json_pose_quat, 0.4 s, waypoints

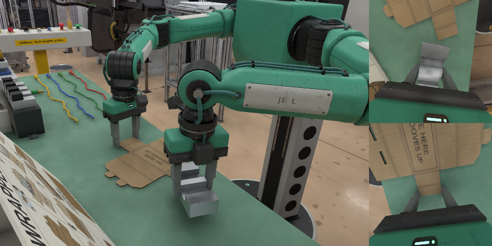R 641 164 15, 1 0 -100, 89 46 0, 57. L 564 471 58, 0 0 -100, -100 4 0, 56. Camera 759 894 416, -34 -84 -43, -93 35 5
{"right": {"position": [0.641, 0.164, 0.015], "rotation": [0.002, 0.521, 0.854, 0.002], "gripper": 0.057}, "left": {"position": [0.564, 0.471, 0.058], "rotation": [0.000, -0.692, 0.722, -0.002], "gripper": 0.056}}

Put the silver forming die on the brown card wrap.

{"right": {"position": [0.614, 0.154, 0.013], "rotation": [-0.001, 0.592, 0.806, -0.001], "gripper": 0.054}, "left": {"position": [0.569, 0.407, 0.064], "rotation": [-0.001, -0.725, 0.688, 0.000], "gripper": 0.046}}
